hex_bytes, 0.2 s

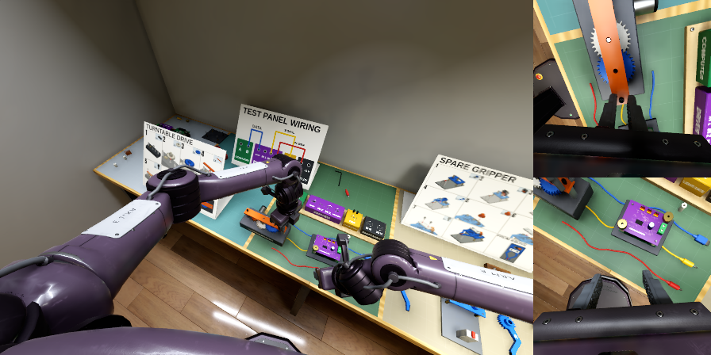R 181 657 205, -5 93 37, 99 1 12, 60. L 63 695 382, 0 100 0, 69 0 72, 15. Base. Camera 780, 0 75 67, 100 0 0

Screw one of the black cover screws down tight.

80080080080080080074A8027FB8068017FB2E0DD3800800800
